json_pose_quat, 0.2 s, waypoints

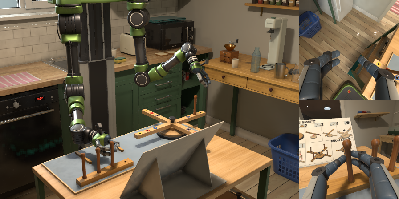R 718 -331 109, 99 -10 0, -10 -99 0, 9, tips 0 -15 145, 12 12 146, -12 12 146. L 448 462 202, 45 35 -82, 62 -79 0, 43, tips 0 31 146, 12 -30 146, -12 -30 147. Base. Camera 1964 -978 847, -78 53 -34, 56 83 0
{"right": {"position": [0.718, -0.331, 0.109], "rotation": [0.035, 0.707, -0.036, 0.705], "gripper": 0.009, "thumb": [0.000, -0.015, 0.145], "index": [0.012, 0.012, 0.146], "middle": [-0.012, 0.012, 0.146]}, "left": {"position": [0.448, 0.462, 0.202], "rotation": [0.098, -0.902, -0.311, -0.283], "gripper": 0.043, "thumb": [0.000, 0.031, 0.146], "index": [0.012, -0.030, 0.146], "middle": [-0.012, -0.030, 0.147]}, "base": [0.000, 0.000, 0.000]}

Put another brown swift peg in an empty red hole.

{"right": {"position": [0.719, -0.330, 0.139], "gripper": 0.000, "thumb": [0.000, -0.008, 0.142], "index": [0.012, 0.007, 0.144], "middle": [-0.012, 0.005, 0.144]}, "left": {"gripper": 0.044}}
